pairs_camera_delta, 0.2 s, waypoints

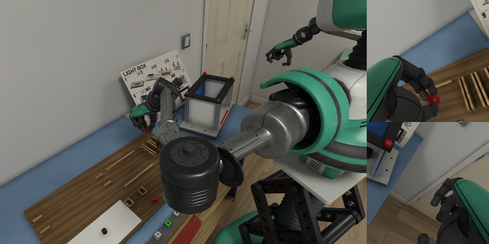R 467 -285 1054, 0 80 61, -77 -38 51, 30, tips 16 16 107, 16 78 108, 7 43 74, -10 40 66, -21 39 60. L -134 21 780, 0 79 61, 88 29 -38, 9, tips 15 -33 124, 24 -58 125, 5 -56 125, -10 -43 56, -22 -42 51. Base. Camera 1554, -1 -80 -60

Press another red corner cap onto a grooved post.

R: position x=+0 y=+0 z=+0 grip=+1 thumb thumb_x=+0 thumb_y=+0 thumb_z=+0 index index_x=+0 index_y=+0 index_z=-1 middle middle_x=+0 middle_y=+0 middle_z=+0 ring ring_x=+0 ring_y=+0 ring_z=+0 little little_x=+1 little_y=+0 little_z=-1 | L: position x=+21 y=-37 z=+22 rotation rx=+0.0 ry=+2.4 rz=+1.9 grip=-9 thumb thumb_x=+2 thumb_y=-17 thumb_z=-6 index index_x=-2 index_y=+10 index_z=-4 middle middle_x=+0 middle_y=+7 middle_z=-3 ring ring_x=+0 ring_y=+0 ring_z=+0 little little_x=+0 little_y=+0 little_z=+0 | base forward=+0 left=+0 turn_left=+0.0
